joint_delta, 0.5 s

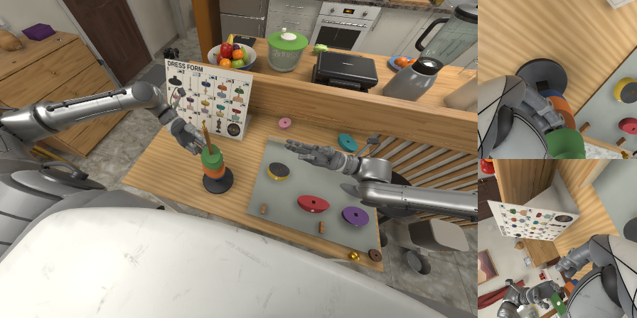R joints 59 68 -105 121 41 36 161, 467 -77 244, -24 84 49, 43 55 -72, 101, tips 9 -7 134, 25 110 135, 7 110 135, -11 44 71. L joints 15 78 -25 130 120 -67 110, 390 222 200, -31 -95 -8, -2 -7 100, 34, tips 13 -16 134, 25 -66 137, 7 -66 137, -11 -43 72. Torso joints 812. Base. Camera 119 22 655, 49 16 -86, 31 -95 0

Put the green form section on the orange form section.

R500500500500500500500499t500500500i500499500m500500500r500500499 L498499500490502496490497t500498500i500500500m500500500r500500500 B500500500
